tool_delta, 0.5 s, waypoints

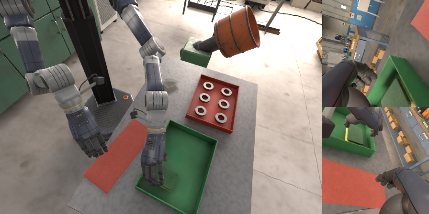R -189 557 247, 0 100 0, 57 0 -82, 96, tips 15 -12 123, 21 106 124, 4 106 125, -13 107 122, -28 104 102. L 36 580 146, 41 83 -37, 47 16 87, 76, tips 15 -2 125, 21 -93 126, 4 -92 125, -13 -93 121, -27 -92 108. Camera 1511, 6 82 57, 100 -7 0

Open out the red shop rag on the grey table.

R481536515499500478500 L513521452486508465499t500501500i500500500m500500500l499497499
